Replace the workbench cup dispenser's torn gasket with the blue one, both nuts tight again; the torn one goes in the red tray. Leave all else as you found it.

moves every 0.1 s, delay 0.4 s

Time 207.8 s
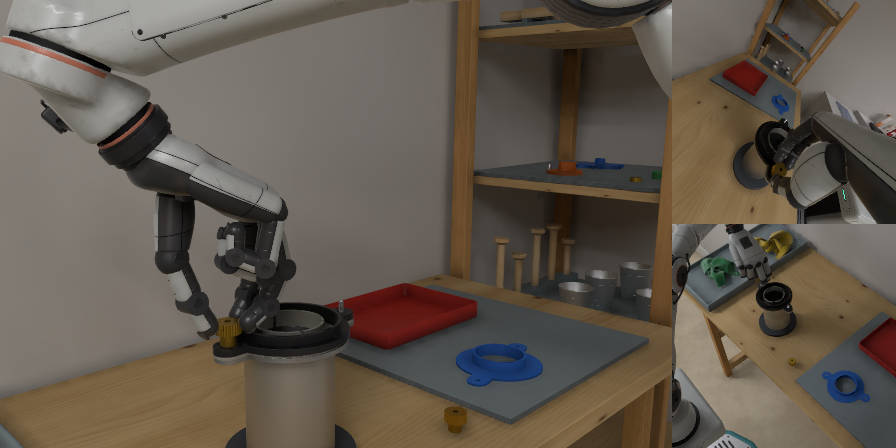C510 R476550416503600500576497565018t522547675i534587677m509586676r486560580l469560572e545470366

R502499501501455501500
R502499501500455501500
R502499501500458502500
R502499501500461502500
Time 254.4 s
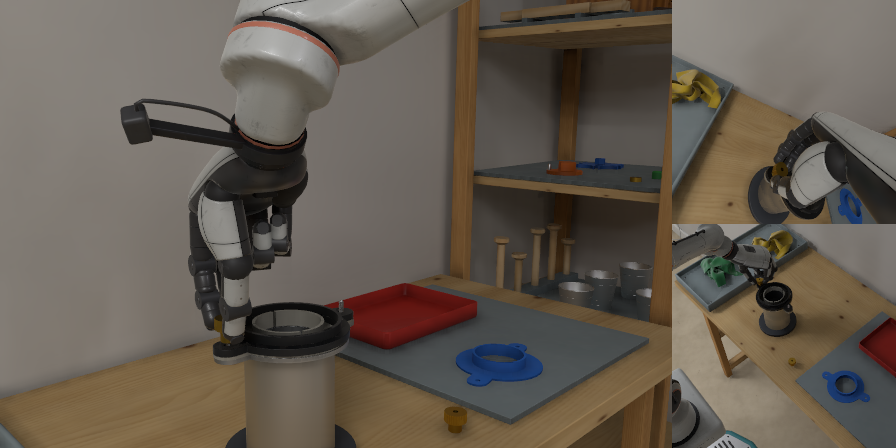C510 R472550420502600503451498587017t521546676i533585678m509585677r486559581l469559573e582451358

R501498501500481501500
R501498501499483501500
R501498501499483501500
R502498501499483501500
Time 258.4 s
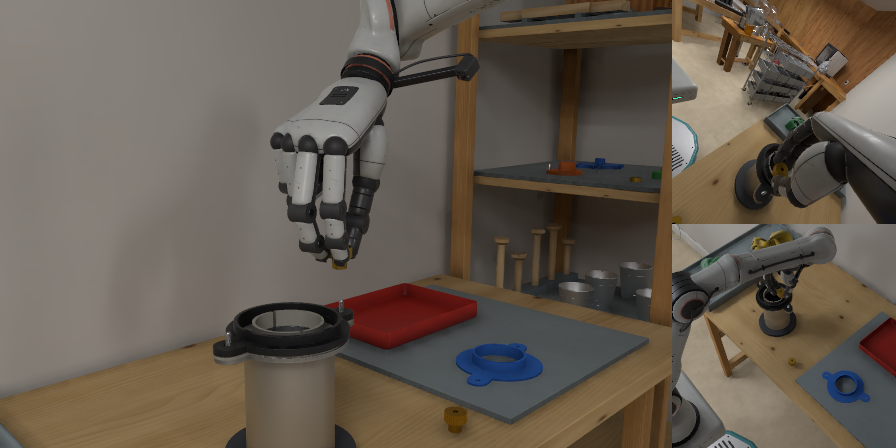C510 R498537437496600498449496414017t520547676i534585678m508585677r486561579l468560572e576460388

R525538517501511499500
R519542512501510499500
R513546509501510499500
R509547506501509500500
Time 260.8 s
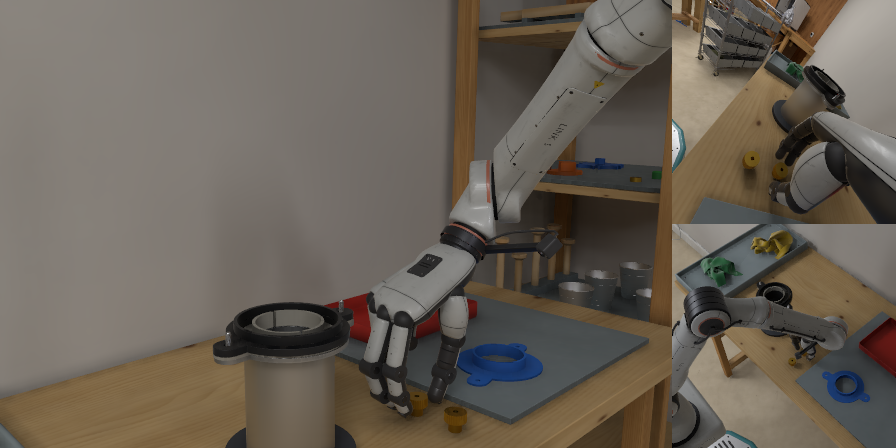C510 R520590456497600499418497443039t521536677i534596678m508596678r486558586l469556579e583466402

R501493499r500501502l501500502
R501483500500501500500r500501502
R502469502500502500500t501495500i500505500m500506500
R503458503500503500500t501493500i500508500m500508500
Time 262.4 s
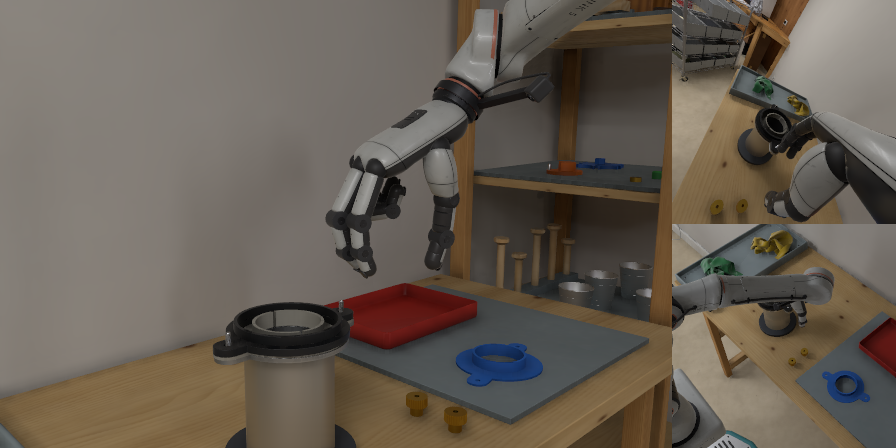C510 R511543452499600500407499463072t521520677i534613678m509613678r486557594l470556585e590453379

R464506473501505501500t500489500i500511500m500511500
R471509478500504501500t500485500i500515500m500515500
R480512485500503501500t500483500i500515500m499516500
R489514491500502502500t500483499i500516500m499516500
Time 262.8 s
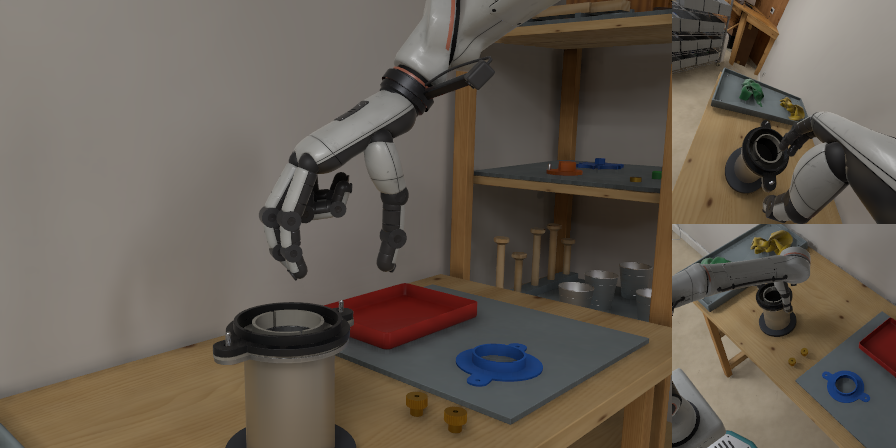C510 R494542440500600500404500473085t521514677i534619678m509619678r486557594l470556585e589451371

R497511495t501488498i500512499m500513500
Ri500506499
hold
hold
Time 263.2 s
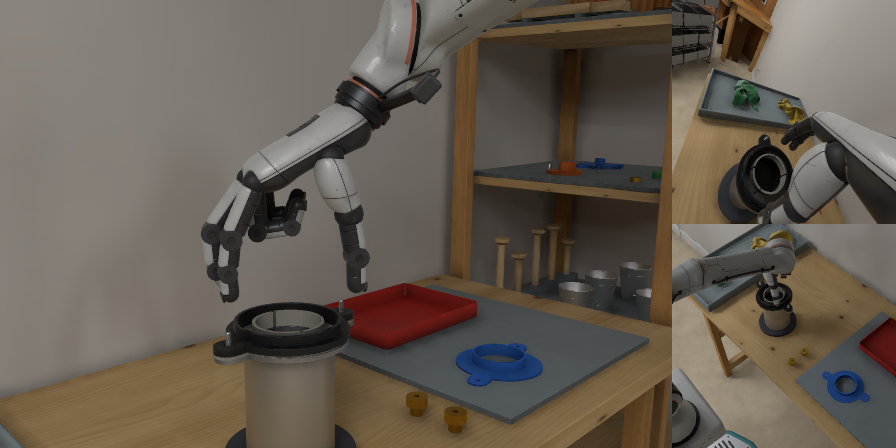C510 R482546432501600501402501478124t521493677i534639678m509639678r486557594l470556585e586451369

hold
hold
hold
hold
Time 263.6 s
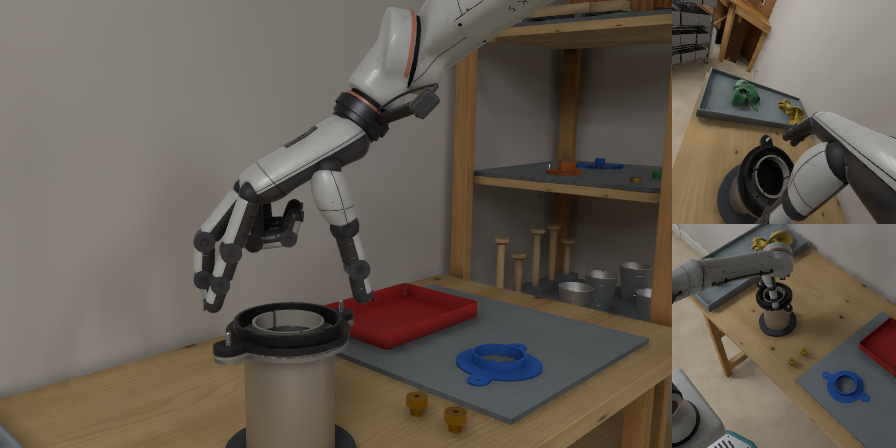C510 R481548431500600501402500479136t522485675i534648677m509649678r486557594l470556585e586451369

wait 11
R501505499
R501511499
R501514499
R501513499
R502513499
R502512499
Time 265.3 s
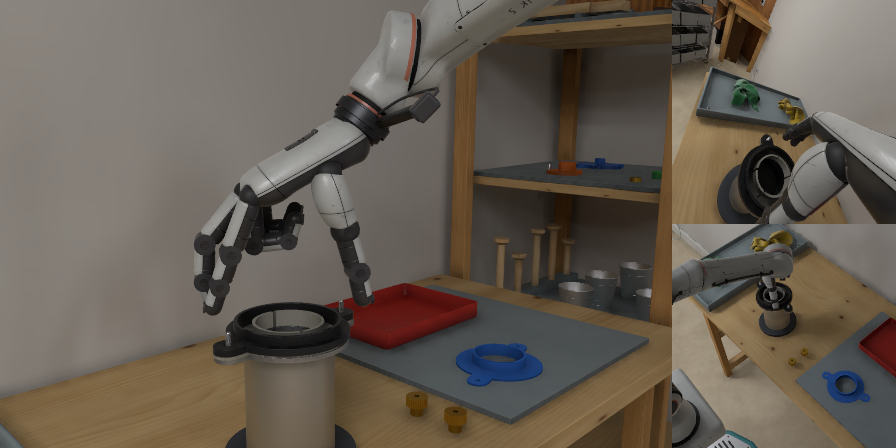C510 R481550431499600501402500478136t522485675i534648677m509649678r486557594l470556585e586452370

R501509499
R501505499
hold
R501500500
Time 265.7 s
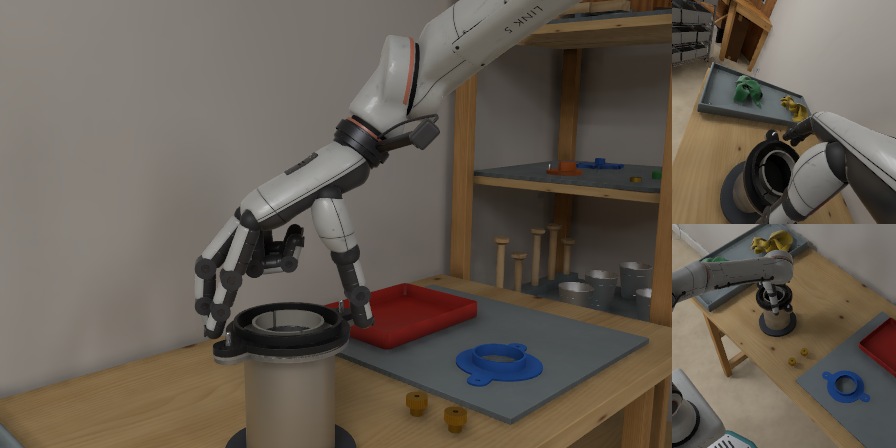C510 R482556431500600501402500478136t522485675i534648677m509649678r486557594l470556585e584452371

Rt499507501i499495501m500498500
Rt499510501i499493501m500495500
R501499499i500494501
Rt500501501i500501500m500495500
Rm500495500
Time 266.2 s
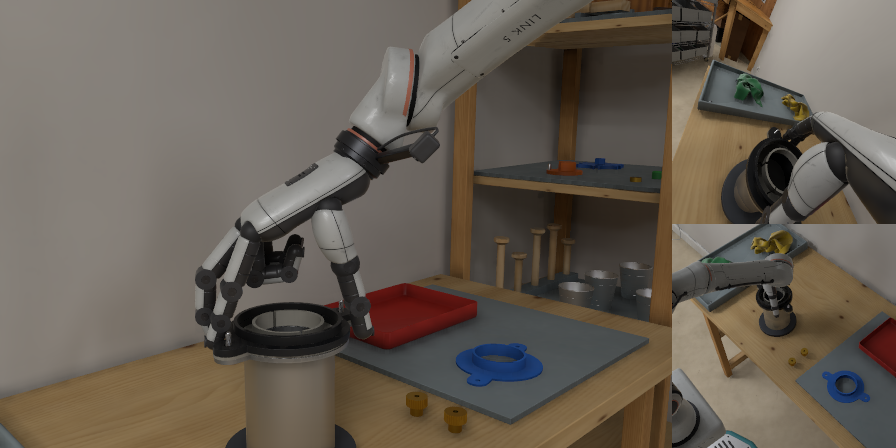C510 R481558431499600501402500478136t522485675i534648677m509649678r486557594l470556585e584452372

Rt500503501i500498501m500501500
Rt501521502i500490502m500494500r500500498l500500498
Rt501537502i499482503m500485500r500500496l500500496
Rt501549501i499476504m500477500r500500496
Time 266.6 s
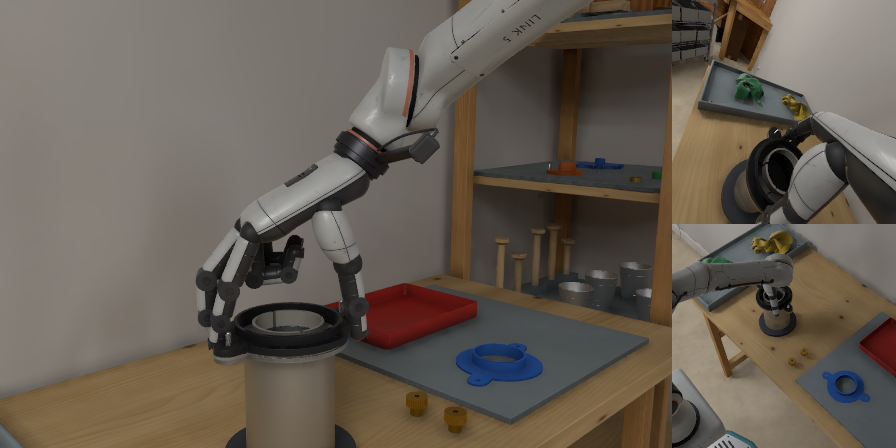C510 R481558431499600501402500479134t521490676i534645678m509643678r486557594l470556585e584452372

Rt501547501r500500496l501501496
Rr500500496l501501497
R501498500r500501496l501501497
R501496500r500501496l500501497
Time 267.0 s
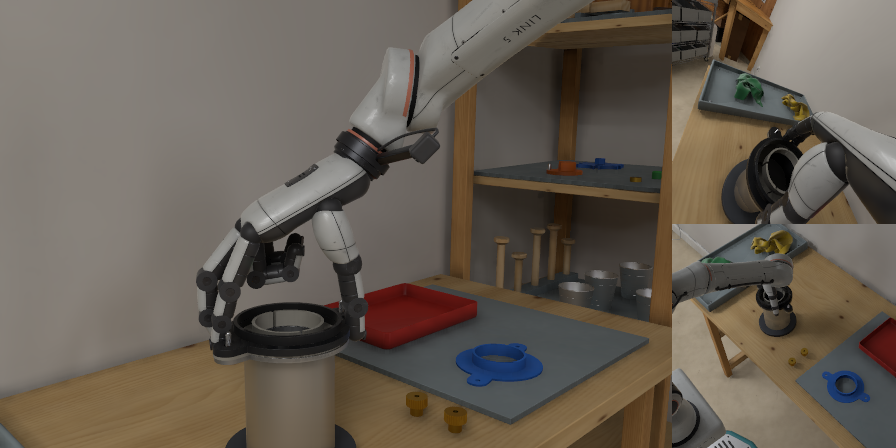C510 R481558431499600501402500479128t521494677i534643678m509643678r486557591l470556582e584452372

R501495501
R501494500r500501496l500501497
R501494500
R501494499r499501497l500501497
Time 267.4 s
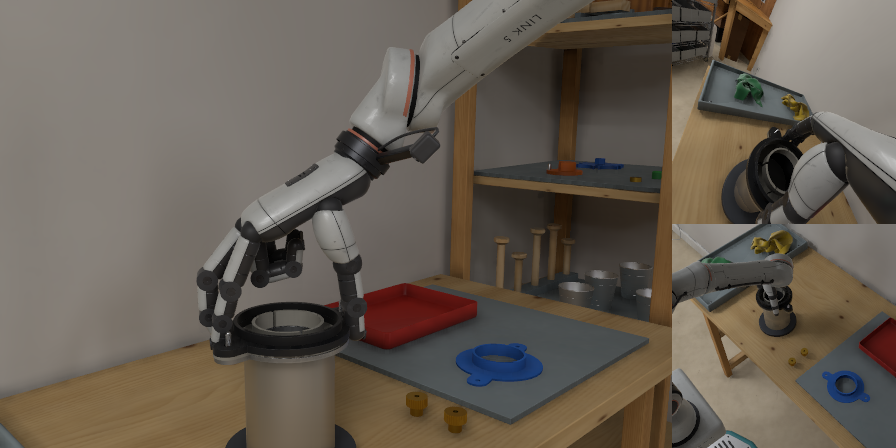C510 R481558431499600501402500479128t521494677i534643678m509642678r486557586l470557577e584452372

R501495499
Rr499502498
hold
hold
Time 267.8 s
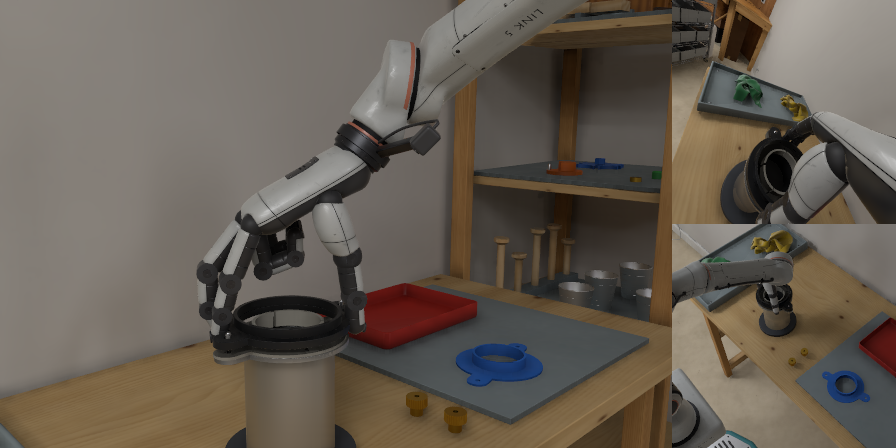C510 R481556431499600501402499479128t521494677i534643678m509642678r486558582l470559574e584452371

R501497500
R501494500
R501492500
R501492500
R501492500
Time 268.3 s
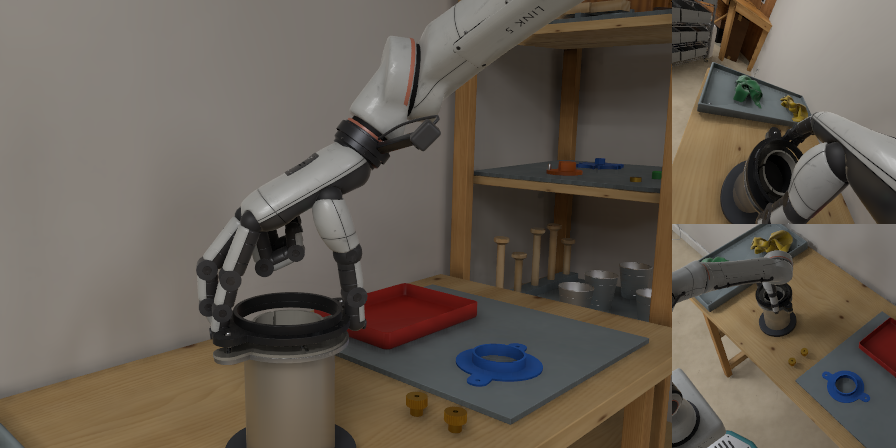C510 R482555431499600501402500479128t521494677i534643678m509642678r485560580l469559572e585452371

R501492500
hold
hold
hold
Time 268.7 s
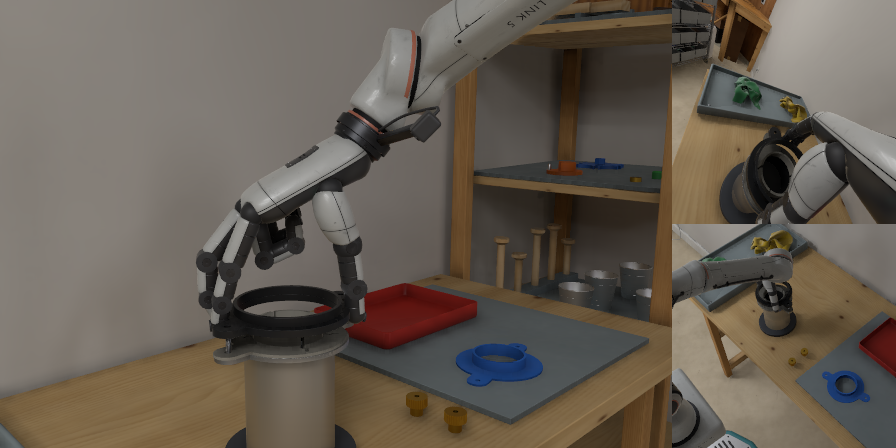C510 R481553431499600501402499479128t521494677i534643678m509643678r485560580l469559572e585452370

R503490504500502500500
R506483512500504500500
R512484527501508500500
R516492539500511500500t503546501r500502499
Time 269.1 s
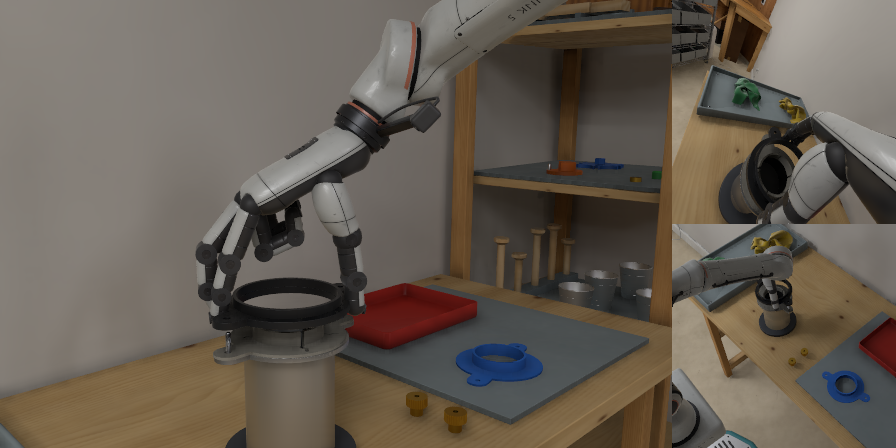C510 R481551431499600501402500478128t520494677i534643678m509643678r485560580l469559572e585452370

R519497546500514500500
R519500548501515500500
R519504549502516499500
R518509550503517499500
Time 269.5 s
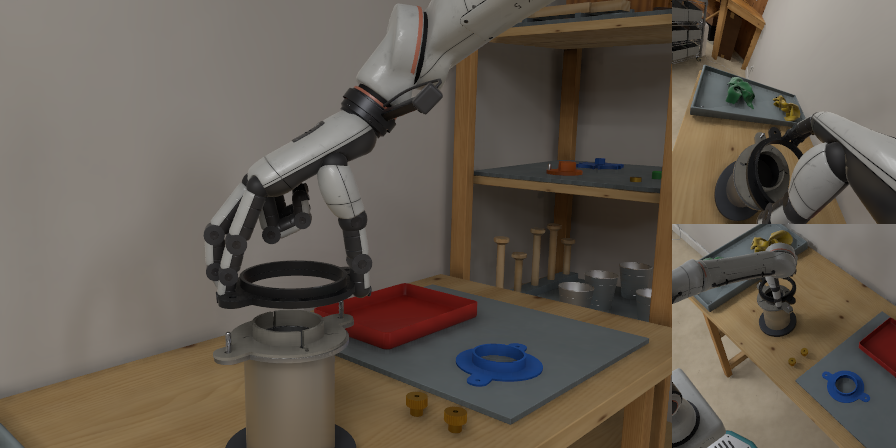C510 R484546437500600501401500485128t520494677i534643678m509643678r485560580l469559572e587451370

R518518548503518499500
R517524544503519500500
R515532537503519500500
R514538531503520499500
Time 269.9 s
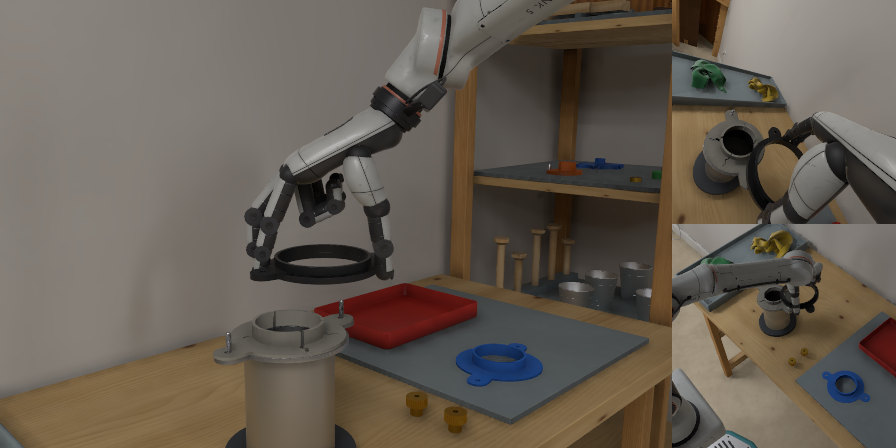C510 R492546458500600501400500507128t521494677i534643678m509642678r486561579l469559572e586453375

R510544523503519499500
R507547517504518499500
R504548510504516498500
R501545505504513499500
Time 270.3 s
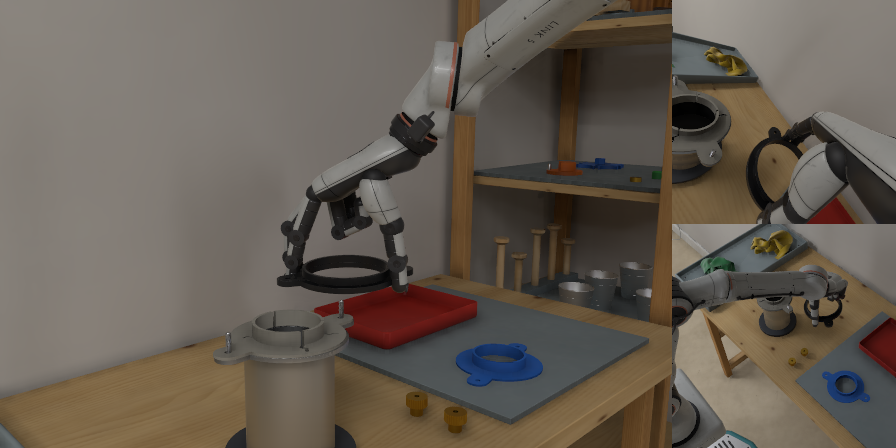C510 R500557479501600502406500534128t521494677i534643678m509642678r486561579l469559572e585455383

R500540502503510499500
R501534500502508499500
R500524499502506500500
R500516499502504500500t502535502i498483503m499483501
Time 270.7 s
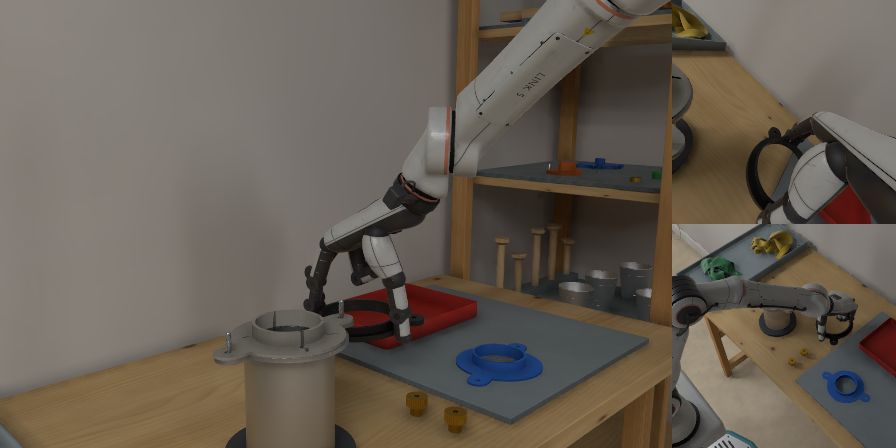C510 R505577488504600503419501558128t521494677i534643678m509642678r486561579l469559572e580459389

R500507499t501511502i499494502m500494501
Rt501500500i500501500m500501500
R500504499500500500500t500499500i501501500m500501500
Rt500499500i500501500m500502500
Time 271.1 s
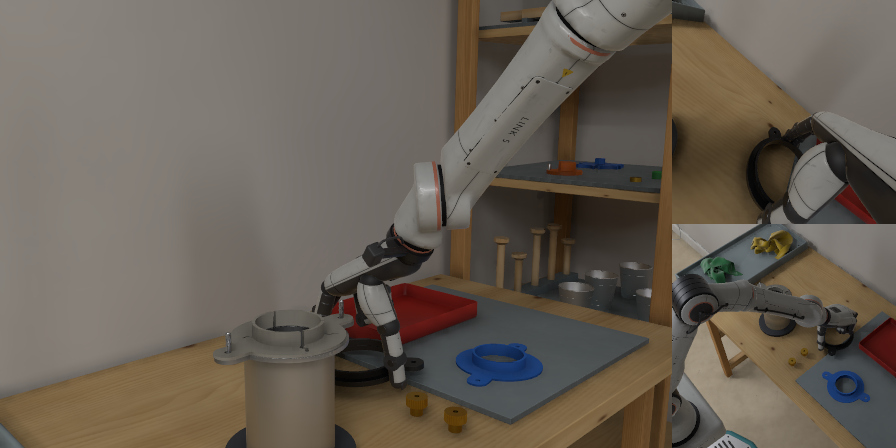C510 R506592490506600505427501568128t521494677i534643678m509642678r486561579l469559572e575463394

Rt500499500i500502499m500503500
Rt500495499i500502499m500506500r500499502l500499502
Rt500493498i500502499m500506500
Rt501493498i500505498m500506500r500497508l501497507
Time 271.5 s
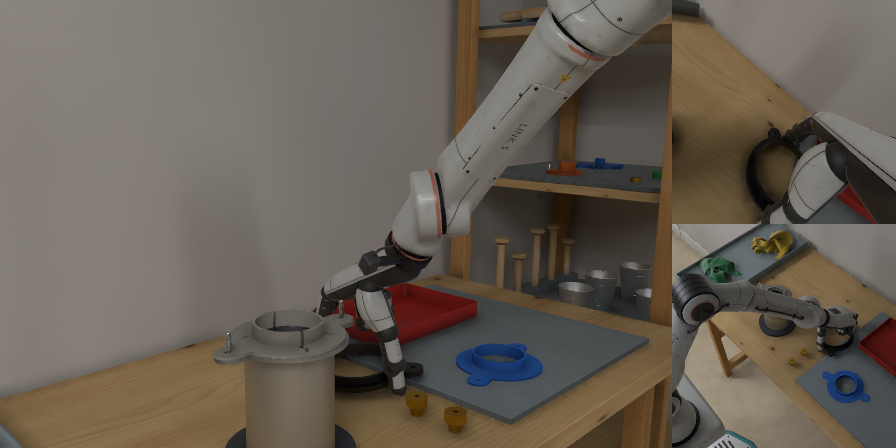C510 R506593490506600505428500570132t521491676i534645678m509644678r486561579l469559572e575464394

Ri500507498r500498505l501498505
Rt501497499i500508497m499503500r500496506l501497505
R501502498t501499499m499502500r500497505l501498504
Rt501501500i500503499
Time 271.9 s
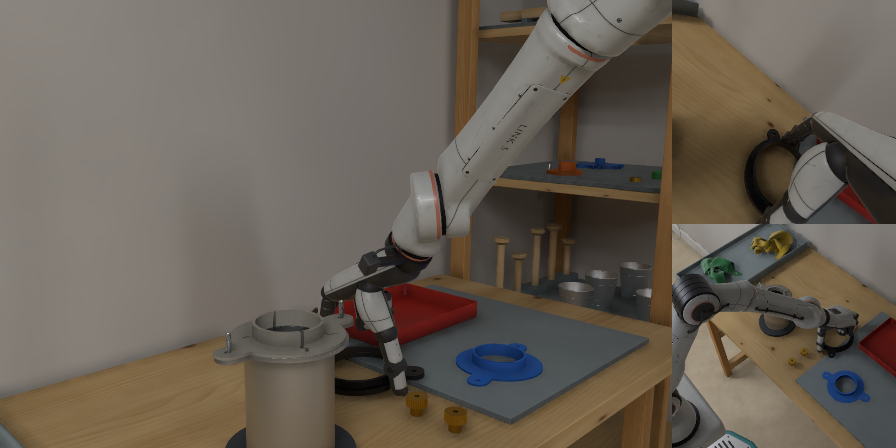C510 R506593490505600506429500570136t521486675i534644679m509648678r486560581l469558574e575464394

Rt501503501i500502500m500500501r500500503l501500502
Rt501505502r500501502l500501502
Rt501506502
Rm500499500r500501502l500501502
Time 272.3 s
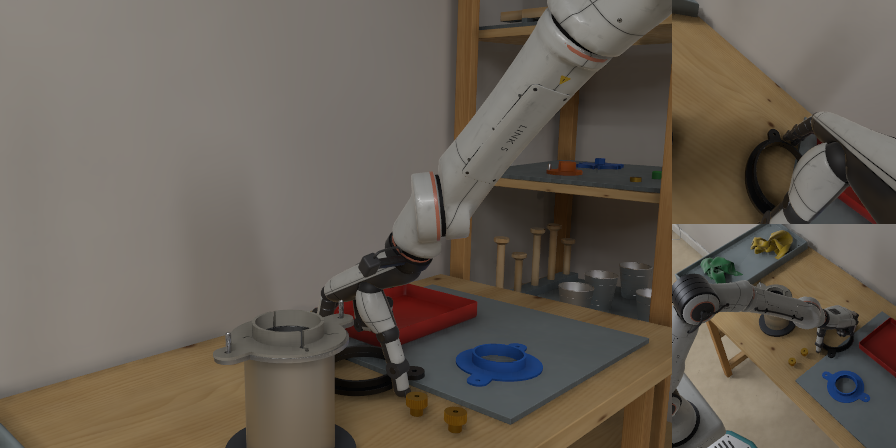C510 R506593490505600506429499570136t522482674i533647678m509651678r486556589l470554581e575464394

Rt500504501
Rr500501501
Rm500498500
hold
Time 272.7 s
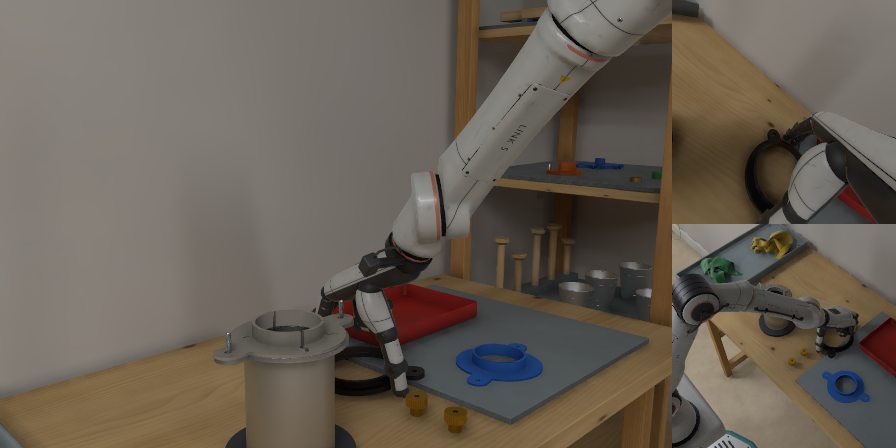C510 R506593490505600506429499570136t522485675i533648677m509651678r486556593l470555584e575464394

Rm500497500
Rt499503500
hold
Rm500497501
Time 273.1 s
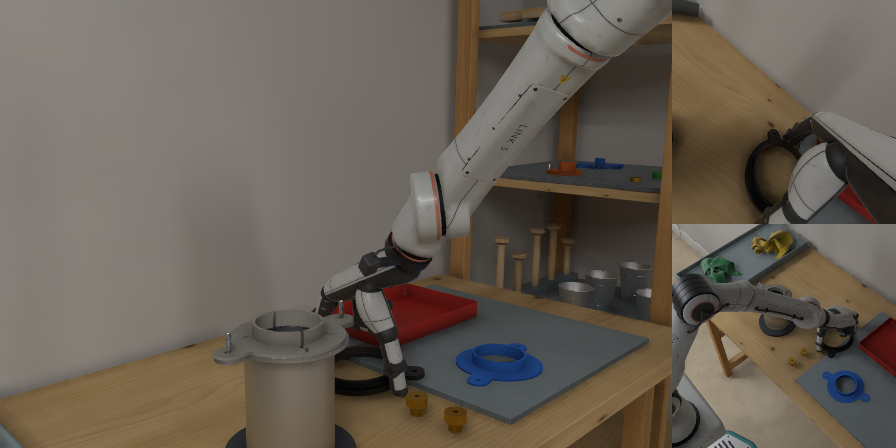C510 R506593490505600506428500570136t522487675i533649677m509651678r486557594l470556585e575464394

hold
hold
Rm500497501
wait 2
R501496498
R501485498500502499500t499504502i500499501m500490501
R500475498500504500500t499504503i500494502m500492500
R500469498500506500500t500502501i500494501m500497499
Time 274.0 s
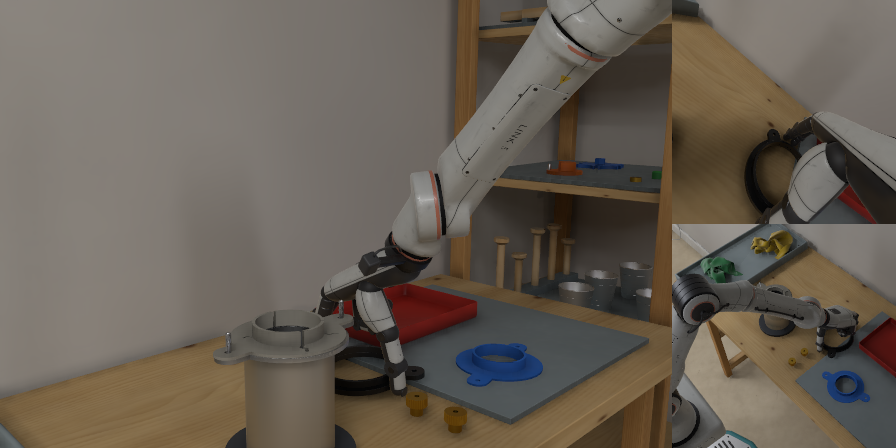C510 R506593490505600506428500570136t522488675i533649677m509650678r486557594l470556585e575464394

R501469498499508500500t500504500i500494500m500500499
R500465498500510500500t500502500i500496500m500496500
R499461496500512500500t500506500i500493500m500490500
R498456492499514500500t500507500i500489500m500489500
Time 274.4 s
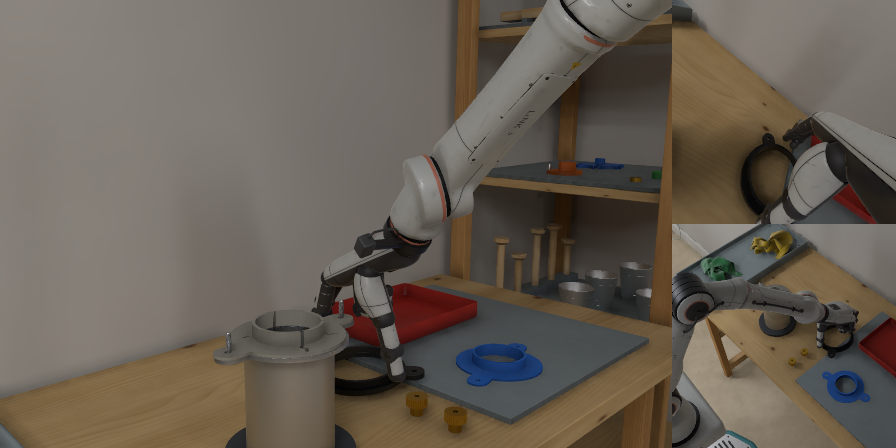C510 R506586490506600505431500573130t521491677i533645678m509641679r486557594l470556585e576462391

R496453488499516500500i500489500m500488500
R493451482499518500500t500506499i500489500m500495500
R490455475499518500500t500509499i500496500m500495500
R487460468499519500500t500509500i500496500m500496500
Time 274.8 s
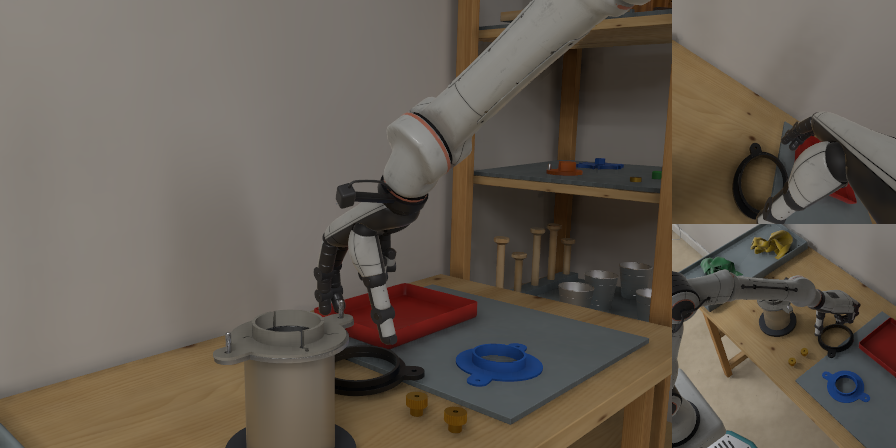C510 R506571489505600504444500583116t521498678i533635678m509634678r486557594l470556585e579457384

R485469461499519500500i500496500m500494500r500500499l500500499
R483480456499517500500t500501500i500499500m500499500r499500500
R481489452499516500500t500507500i500497500m500496500r500500499
R482495448499515500500t500501500i500501500m500501500r500500501l501500500
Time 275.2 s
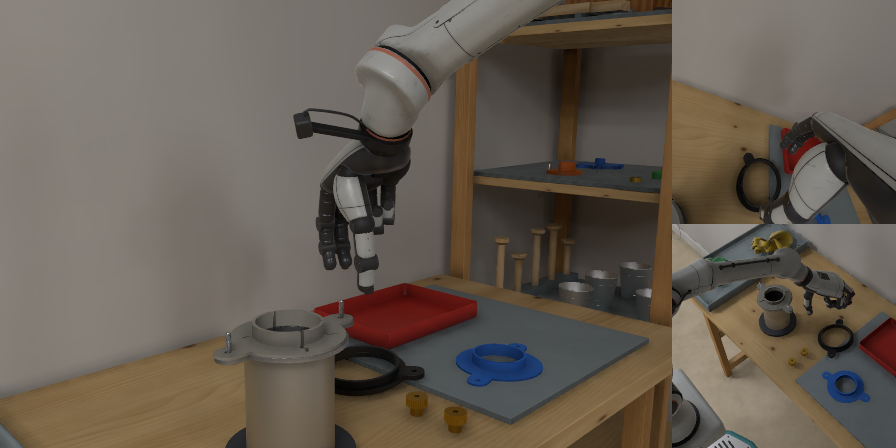C510 R504551480504600502469500595096t521507677i533624678m509625678r486557594l470556585e582453374

R484500449499513500500t500499500
R485502450498512500500
R486504454498511500500
R488506461498510500500
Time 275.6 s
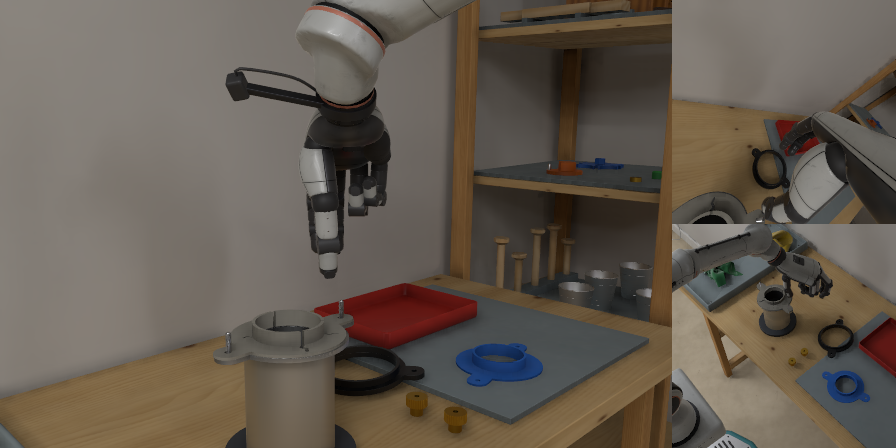C510 R497543461502600501495499600086t521513677i533621678m509620678r486557593l469556584e582452366

R491508470498508500500
R494509479498505499500
R497508487498502499500
hold
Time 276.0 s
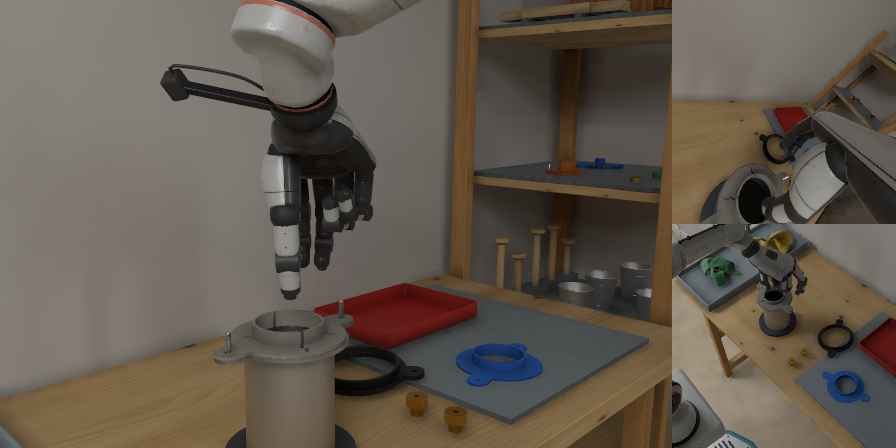C510 R491543440501600502514498599090t521511677i533622678m509622678r486557594l470556584e580452362

hold
R502499499499500500500
hold
hold
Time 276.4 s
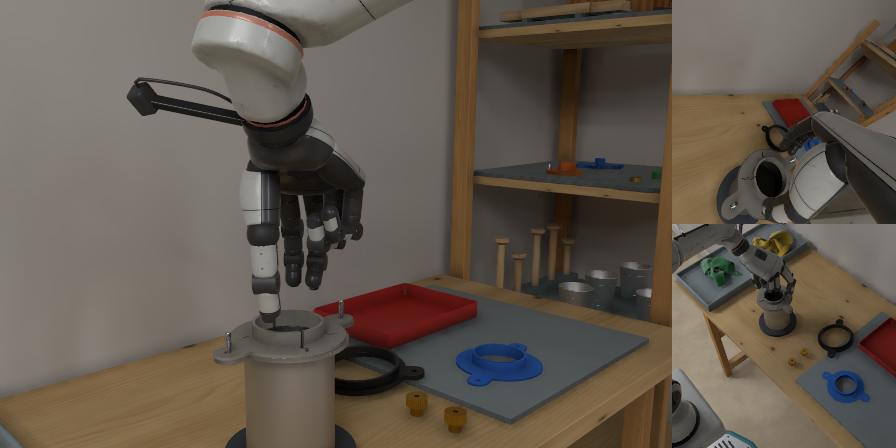C510 R489547433501600501521499598090t521511677i533622678m509622678r486557594l470556584e575453362

R501506501t500504500i500496500m500496500
R501513502500499500500t500505500i500498500m500497500r500500499
R501516501t500501500
R501513499t500503500i500498500m500498500
R501510499t500511499i500494500m500494499r500501497l500500497
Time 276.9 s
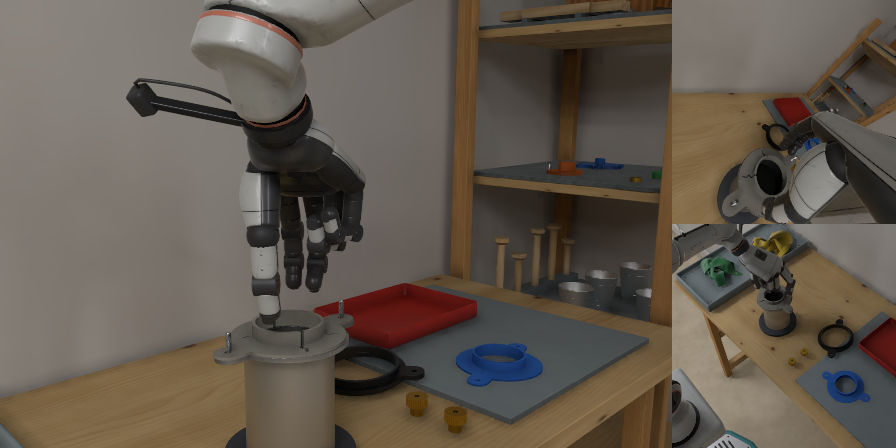C510 R489547432501600500521500598090t521511677i533622678m509622678r486557594l470556584e575453362

R501506500t500502500i500499500m500498500r500501500l500500501
R502503500t500497500m500502500r500500501l500500501
Rt500494500
hold
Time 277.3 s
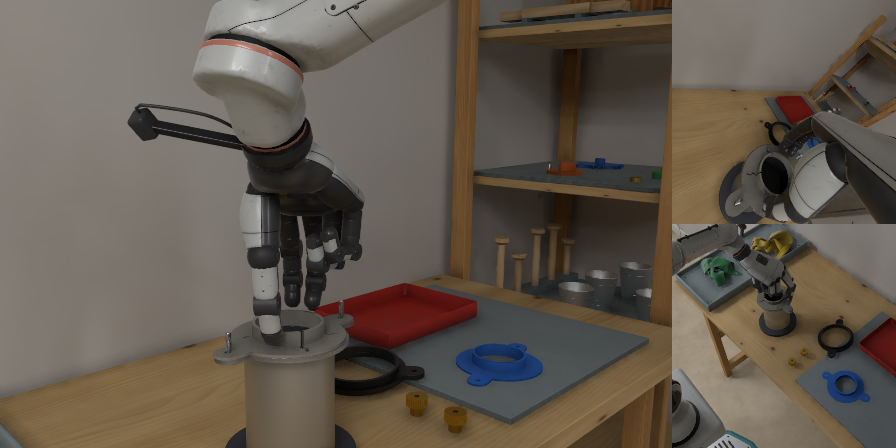C510 R489553433502600500520500598084t521514677i533619678m509619678r486557594l470556584e573454362

Rt500502500i500498500m500497500
Rt500505500i500495500m500495500
Rm500495500
R501499501t500505500i501500500m501500500
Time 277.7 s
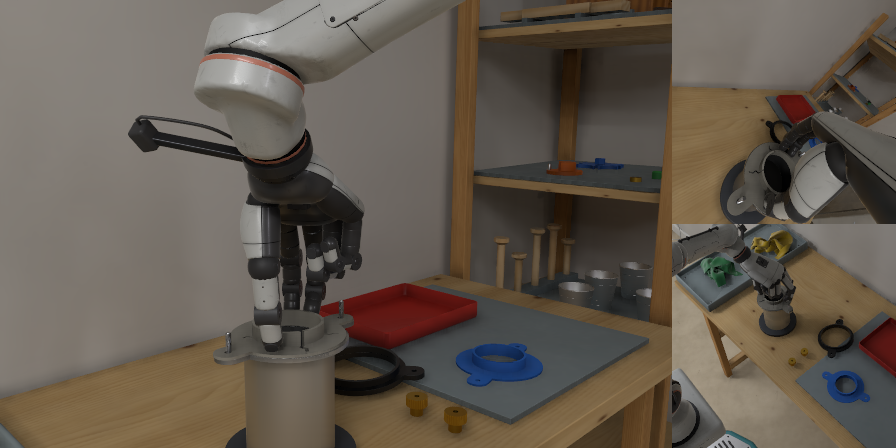C510 R489555433502600500520500598081t521516677i533618678m509618678r486557594l470556584e573454362

Rt500504500m500501500
Rt500503500i500498500m500498500
Rt501511499i499494499m500493499r500500497l500500498
Rt501519498i499490499m500489498r500500496l501500496
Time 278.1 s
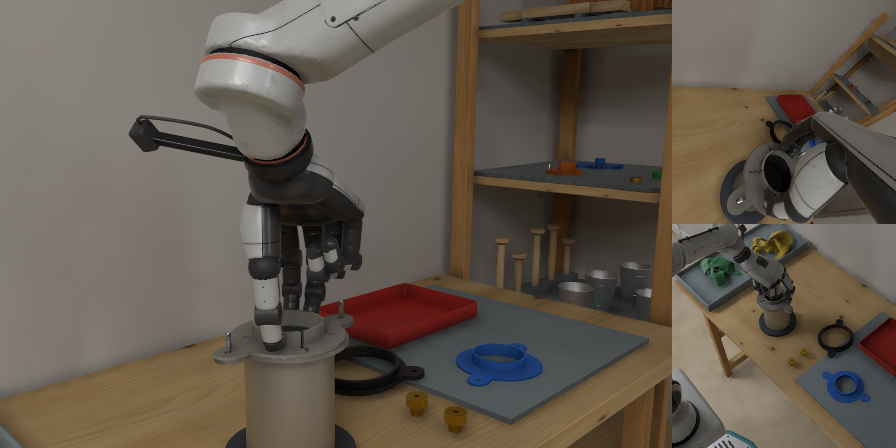C510 R489555433502600500520500598075t521518677i533615678m509615678r486557594l470556584e573454362

Rt501522497i499489499m500489498r500500496l501501496
Rt501524497i499488499m500488498r500500496l501501496
Rr500500496l501501497
Rr500501496l501501497
R502498500500499500500r500501496l500501497
hold
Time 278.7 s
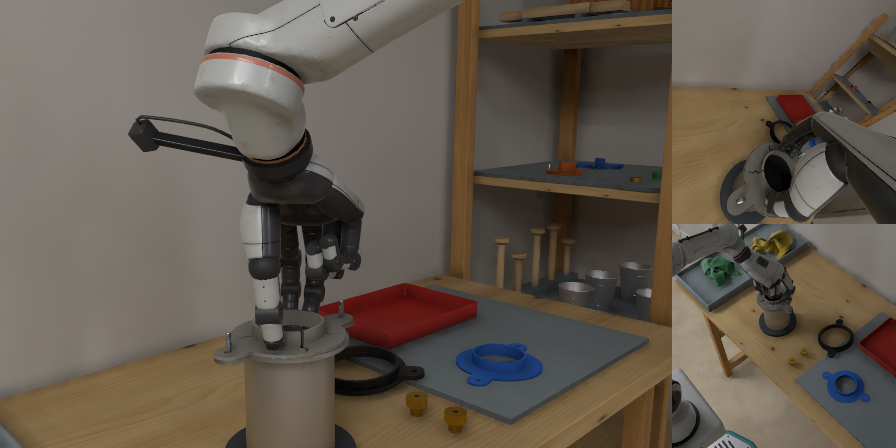C510 R489555433502600500520500598071t521521677i534613678m509613678r486557590l470556581e573454363

R502496501r499501496l500501497
R501495500
R501494500r499501497l500501497
R501494500
